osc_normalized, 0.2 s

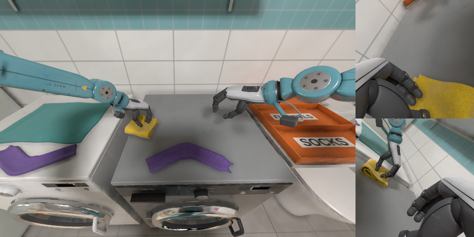R 546 -156 138, 28 26 -92, 51 78 37, 26, tips 15 26 124, 21 67 125, 4 68 125. L 611 154 30, 0 -1 -100, -74 67 -1, 19, tips 16 -30 124, 21 -66 125, 4 -63 125. Base. Head 0 40. Camera 209 0 394, 76 0 -65, 0 -100 0

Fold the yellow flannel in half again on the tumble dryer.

[0.000, 0.000, 0.000, 0.000, 0.000, 0.000, 0.45, 0.000, 0.000, 0.000, 0.000, 0.000, 0.000, 0.000, 0.000, 0.000, -0.002, 0.013, 0.001, 0.000, 0.000, 0.000, 0.58, 0.000, 0.000, 0.000, 0.000, 0.000, 0.000, 0.000, 0.000, 0.000, 0.000, 0.000, 0.000, 0.000, 0.000]
